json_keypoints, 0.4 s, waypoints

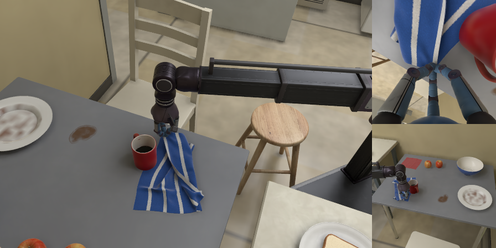R 818 -378 44, 0 0 -100, 84 -54 0, 0, tips 0 -3 148, 0 7 148, -12 4 148. Camera 1090 312 897, -31 -60 -73, -91 41 5
{"arm": {"points": [817.4, -377.7, 163.8, 809.4, -372.3, 43.8, 826.2, -383.2, 43.9], "thumb": [0.0, -3.2, 147.6], "index": [-0.1, 6.9, 147.7], "middle": [-12.2, 4.0, 147.9]}}

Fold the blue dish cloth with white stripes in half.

{"arm": {"points": [816.8, -378.4, 151.8, 800.0, -366.1, 31.7, 835.7, -389.4, 31.9], "thumb": [0.0, 17.9, 135.3], "index": [-21.8, -12.8, 127.8], "middle": [13.3, -7.2, 131.2]}}
